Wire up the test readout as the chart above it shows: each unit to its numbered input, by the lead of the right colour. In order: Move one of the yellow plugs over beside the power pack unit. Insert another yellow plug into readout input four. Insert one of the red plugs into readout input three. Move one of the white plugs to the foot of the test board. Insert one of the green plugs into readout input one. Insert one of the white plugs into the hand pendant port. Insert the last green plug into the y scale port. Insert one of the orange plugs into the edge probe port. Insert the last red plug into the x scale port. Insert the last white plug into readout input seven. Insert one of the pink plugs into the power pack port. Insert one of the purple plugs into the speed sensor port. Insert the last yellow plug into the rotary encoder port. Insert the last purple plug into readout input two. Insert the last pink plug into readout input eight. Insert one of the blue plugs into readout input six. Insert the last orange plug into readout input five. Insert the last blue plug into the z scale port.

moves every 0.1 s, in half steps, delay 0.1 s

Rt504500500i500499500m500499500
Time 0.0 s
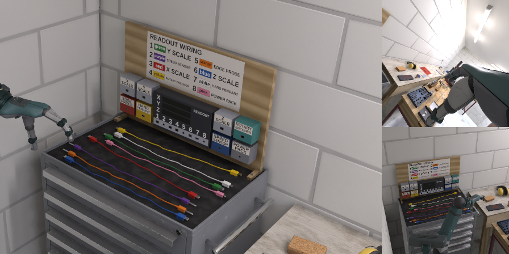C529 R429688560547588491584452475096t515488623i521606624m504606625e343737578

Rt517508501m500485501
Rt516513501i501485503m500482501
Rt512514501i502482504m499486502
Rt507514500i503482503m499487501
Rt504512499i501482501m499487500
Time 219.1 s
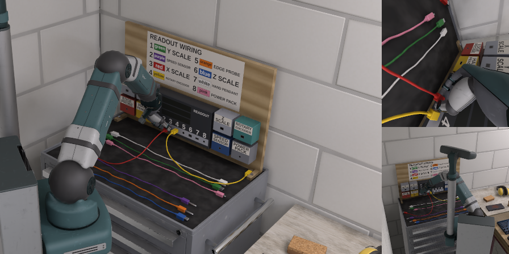C529 R495767726562578513448528581007t513519624i520541615m505540564e459667628

R507502509
hold
Rt504507501i500498499
Rt506511501i500497498
Rt507512501i500496497
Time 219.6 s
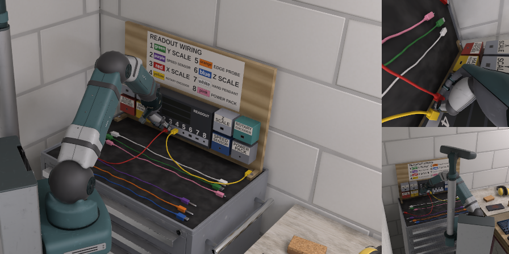C529 R496767727562578513448528581008t515517625i520541615m505540564e459667629

Rt504512501i499494495
Rt502515500i499492494
R501504504t498502500i500498499
R500504504t498500500i500499500
Rt498500500
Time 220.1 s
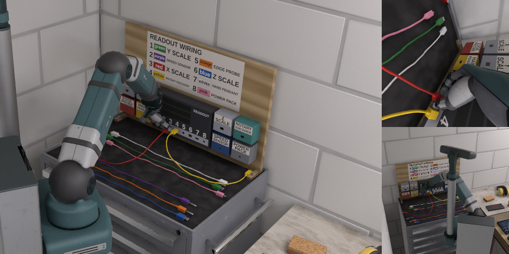C529 R496766727562578513448528580009t516517627i520541615m505540564e460668629

R498502502t499500500
Rt499500500
hold
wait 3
R498500498
R497500494
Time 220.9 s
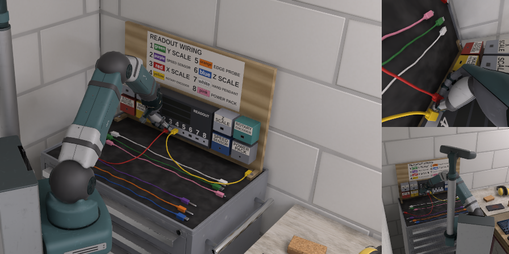C529 R496767727562578513448528580011t514514627i520541615m505540564e459667629

R495500493
R495500491
R493500491
R493500491
R495498491
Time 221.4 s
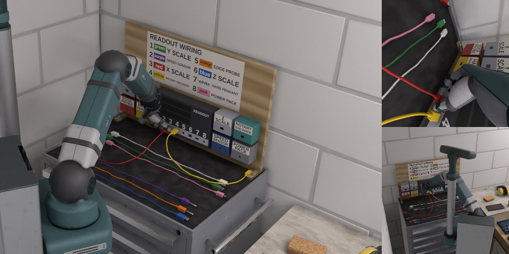C529 R494767725562578513447528580011t513514627i521541615m505540564e459666628

R497500494
R497500494t502499500
hold
hold
hold
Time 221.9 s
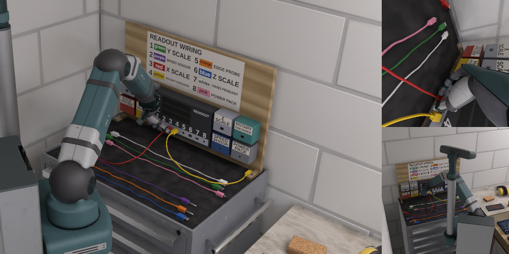C529 R494767724561578513447528580012t514514627i521541615m505540564e458665627

R502498496503508504500t501503499
R501496492505516511500t501501499
R501494490504518513500t501502499
R501494490502518512500t501507498
R501498494501512508500
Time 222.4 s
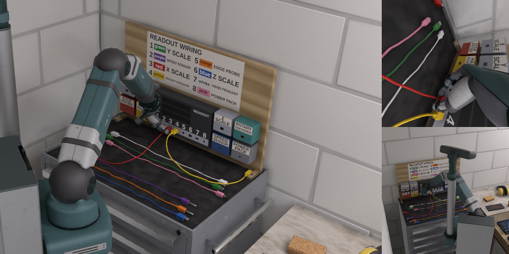C529 R494766723557582509455522586009t516516626i520541615m505540564e459664626

Rt500506499
hold
hold
Rt500507500i500501502
hold
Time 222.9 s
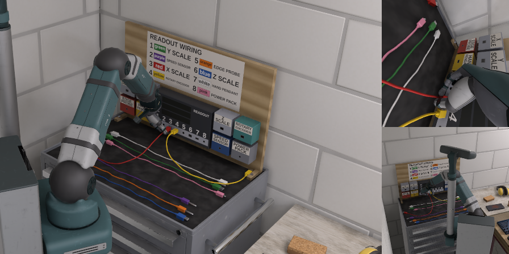C529 R494766722555583507457521588001t516524625i521541615m505540564e459664626

Rt501507500i500502502
Rt500507500i500503502
R502500500t500507500i500503502
Rt500507499
Rt500508499
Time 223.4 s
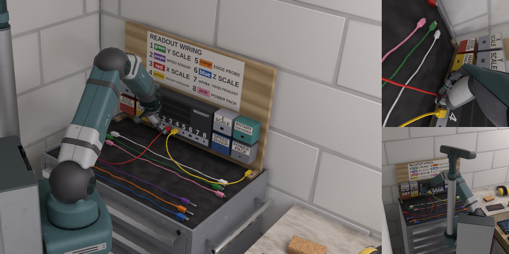C529 R494766722555583507457521588000t516529626i521545619m505540564e459664625

Rt499507499i499499500
Ri499497499
hold
hold
R503500504t499501498
Rt499500498
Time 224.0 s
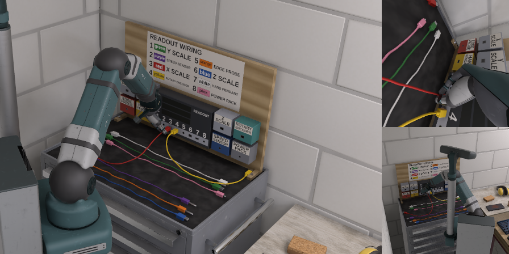C529 R494766722555583507457521588000t516529626i520545619m505540564e459664625

R505500505t499499498i500497498
R507500505t500503498
R507500507t500507498
R507500509t501509499i500501499
R509500509
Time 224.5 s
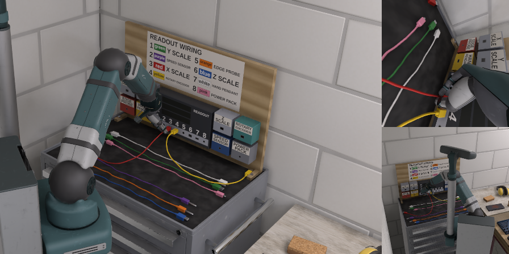C529 R494766722555583507457521588000t515526624i520542617m505540564e459664626

R511498509
R511498511
R510500513i500497500
R509500511
R511498511i500496499
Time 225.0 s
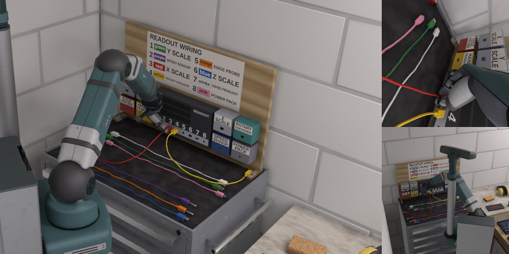C529 R495766723555583507457521588000t515526625i520542617m505540564e459665627

Ri500497500
Ri500499500
Ri500501501
R513500508
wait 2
R511500507
R509500505
R507500505502500500500
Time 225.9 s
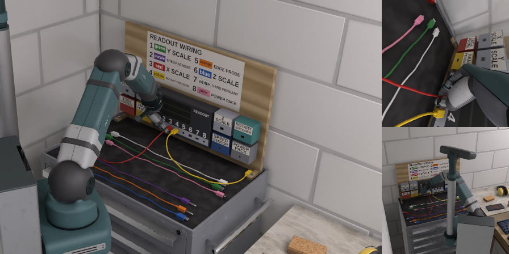C529 R495766723555583507457521588000t515526625i520542617m505540564e459665627

R505500505
R504500502
R504500500
R502502500i500501500
R502502498
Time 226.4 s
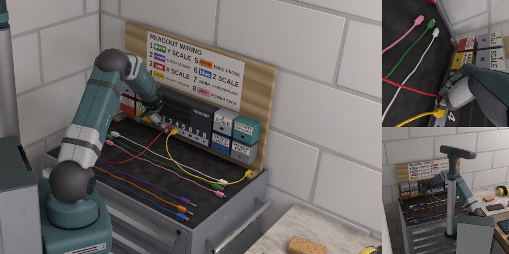C529 R495766723555583507458521588000t515527625i520543618m505540564e459665626

R500502498
R498500498
R498500498i500498499
Ri500496498
hold
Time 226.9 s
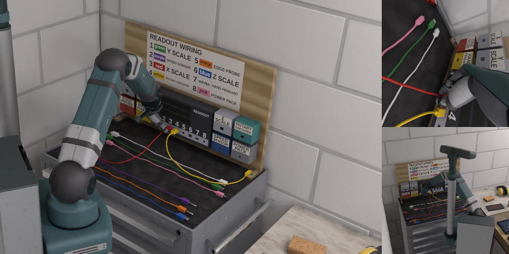C529 R495766723555583507457521588000t514529624i519545618m505540564e459664626

hold
Rt499490500i500495497
Rt499487501i500494496
Rt499487501i501494496
Rt499487500i501495496
Rt498489499
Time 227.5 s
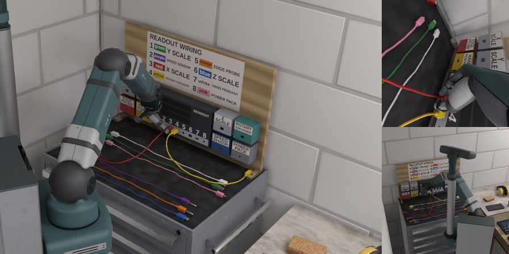C529 R494766723555583507457521588011t512513625i520539614m505540564e459664626

hold
Ri500502501
Rt500499500i500503503
Ri500503503
Ri501505503
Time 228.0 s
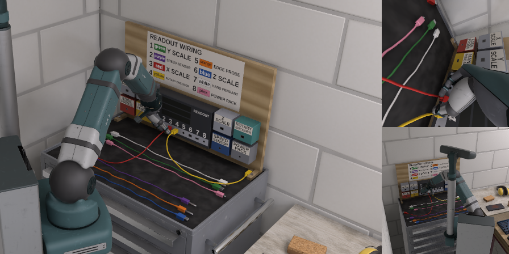C529 R494766723555583507457521588016t512509625i520539615m505540564e459664626

Ri501507504
hold
Ri500503502
Ri500498499
Ri499496498
Rt500501500
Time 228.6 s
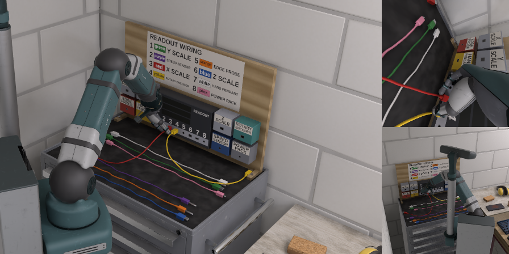C529 R494766723555583507457521588018t512508625i520543617m505540564e459664626

R497484496
R493456489i500498498
R495440475496504503500
R505444458491510509500
R511462461491512509500i500501501
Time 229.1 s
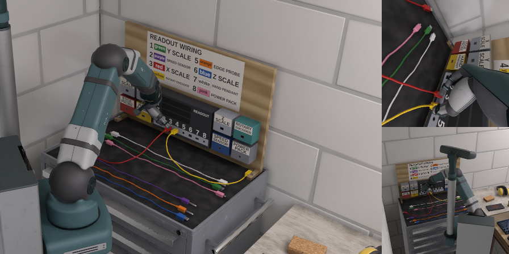C529 R494756717553585503460522589016t512509625i520541615m505540564e458657620

R506484481
hold
R500500500498500500500
R502500500
hold
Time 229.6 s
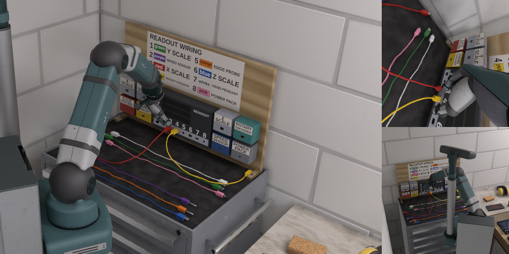C529 R495754715551586499462523589017t512509625i520541616m505540564e458656618

hold
R512500487500506502500
R523498475499514506500
R539498461501524510500
R548500452501530512500
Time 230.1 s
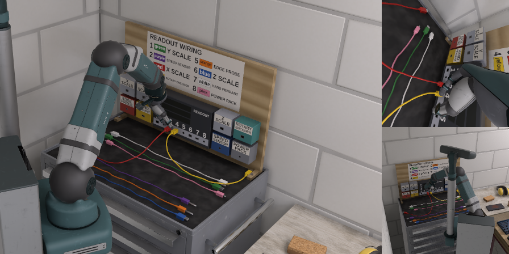C529 R501754708546589493473522594017t512509625i520542616m505540564e459655616

R553502450501532512500
R555504450500532514500
R556502453498532514500
R556502453499532512500
R554504456501532512500
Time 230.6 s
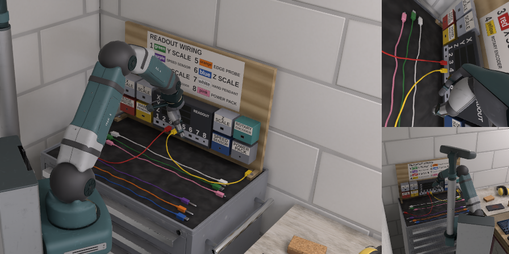C529 R514755695531593481500520598017t512509625i520542616m505540564e465653611

R556506459501534512500
R555508460501532512500
R557510461499532512500
R557510461499532512500
R555514460501534512500
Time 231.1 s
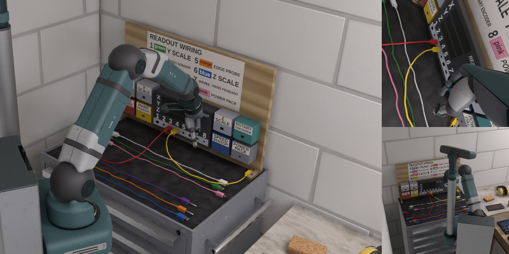C529 R527757686514596474524522595017t512509625i520542616m505540564e472655609

R553516460501534512500
R551516460499532512500
R551520462499530512500
R553524462499532512500
R551528462501532512500
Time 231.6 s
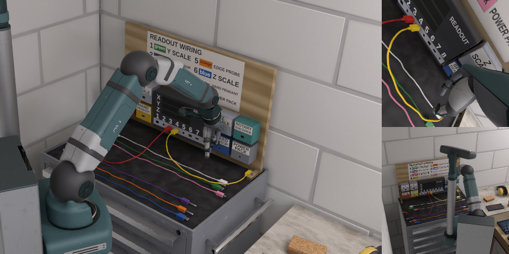C529 R541763675492596472552527581017t512509625i520542616m505540564e480659608

R549532464501532510500
R544542467499532512500
R542550471499530512500
R533550480499524508500
R520540488501516504500
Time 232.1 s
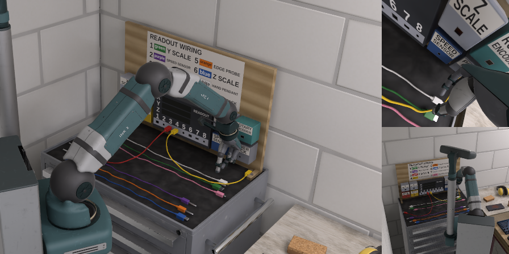C529 R550774668477594475567534566017t512509625i520542616m505540564e490667609

R509522493500508502500
hold
hold
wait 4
R500506500
R500510500
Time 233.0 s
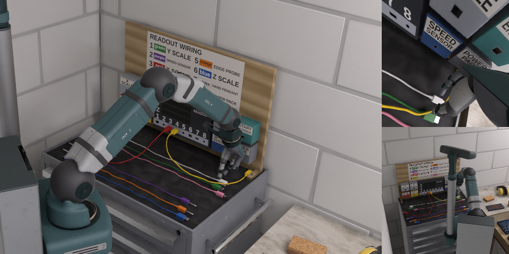C529 R551777668475594476569534563017t512509625i520542616m505540564e491670610

R502514500
R502514500
R500512500
R500510500
R500510500
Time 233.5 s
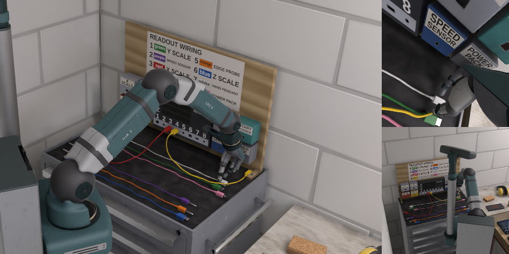C529 R551780668475594476569535563017t512509625i520542616m505540564e492671611

R500510500
R500510500
hold
R498504498
hold
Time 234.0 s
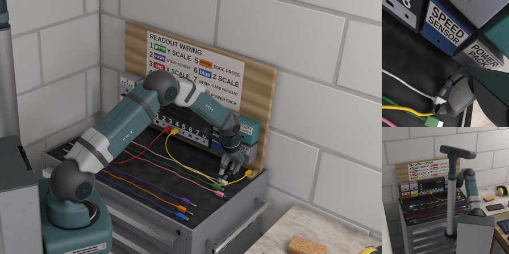C529 R551782668475594476569535563017t512509625i520542616m505540564e493672611

R500500500
hold
Rt502511500
Rt502513500
Rt502513500
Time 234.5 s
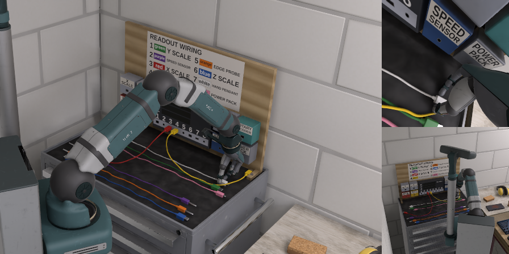C529 R551782668475594476569534563010t513517625i520542616m505540564e493672611

Rt502512499
Rt502513498i500498498
Rt503513498i500496497
Ri500494496
Rt503511499i500494497
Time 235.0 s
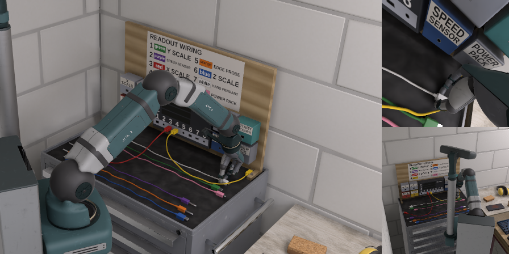C529 R551782668475594476569534563007t514519625i520544617m505540564e493672611

Rt503510499
hold
hold
hold
R489500507500498500500
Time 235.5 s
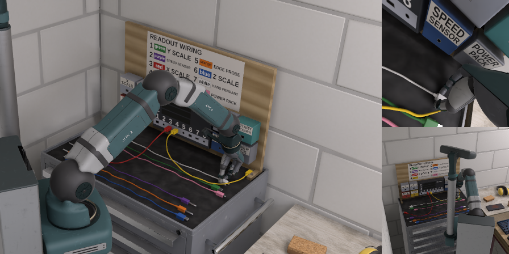C529 R551782668475594476569534563008t514519625i519544617m505540564e493672611

R478496517500494500500
R469486526498484498500
R466478532499476494500
R472472529499472490500
R481470522501470488500
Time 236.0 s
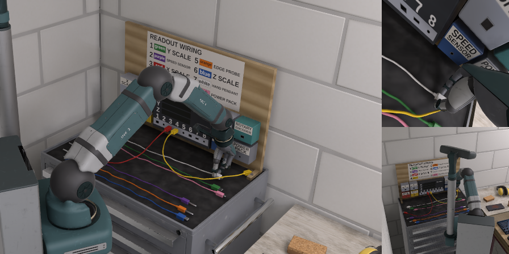C529 R544778674483595472559532574008t515519625i519544617m505540564e488669613

R486470518504470484500
R488472517504472482500
R490474515504472482500
R490478513504472480500
R490484513504474480500
